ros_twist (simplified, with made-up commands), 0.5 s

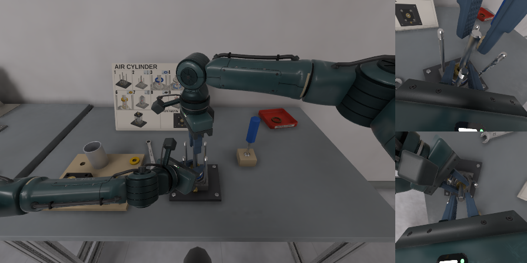R 470 6 168, 0 0 -100, 94 35 0, 21. L 470 7 84, 70 -51 -50, -58 -81 0, 29. Base. Head 0 38. Camera 116 0 497, 79 0 -62, 0 -100 0

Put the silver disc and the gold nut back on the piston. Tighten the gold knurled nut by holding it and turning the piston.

right_twist: {linear: {x: 0.000, y: 0.001, z: -0.001}, angular: {x: 0.00, y: 0.00, z: 0.10}}
right_gripper: {position: 0.000}
left_twist: {linear: {x: 0.000, y: 0.000, z: 0.000}, angular: {x: 0.00, y: 0.00, z: 0.00}}
left_gripper: {position: 0.000}
cmd_vel: {linear: {x: 0.000, y: 0.000}, angular: {z: 0.000}}
head: {pan: 0.00, tilt: 0.00}
